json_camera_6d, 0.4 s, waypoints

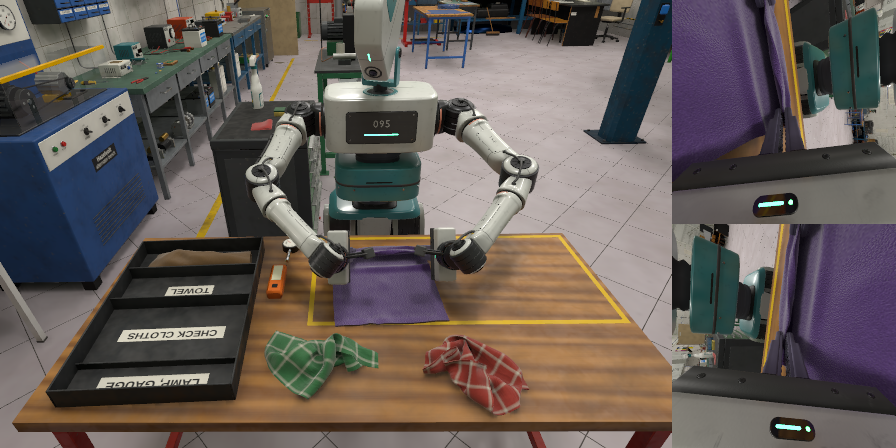R 42 83 1149, 25 1 97, 2 100 -1, 7. L 234 77 1152, -21 2 98, -2 -100 2, 5. Base. Camera 1535, -2 -85 -53
{"right": {"position": [0.042, 0.083, 1.149], "rotation": [0.969, -0.019, -0.246, 0.015, 1.000, -0.015], "gripper": 0.007}, "left": {"position": [0.234, 0.077, 1.152], "rotation": [-0.978, 0.010, -0.209, -0.015, -1.000, 0.022], "gripper": 0.005}, "base": [0.000, 0.000, 0.000]}

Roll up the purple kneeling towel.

{"right": {"position": [0.042, 0.078, 1.149], "rotation": [0.969, -0.017, -0.246, 0.014, 1.000, -0.012], "gripper": 0.039}, "left": {"position": [0.234, 0.072, 1.152], "rotation": [-0.979, 0.013, -0.202, -0.016, -1.000, 0.013], "gripper": 0.020}, "base": [0.000, 0.000, 0.000]}
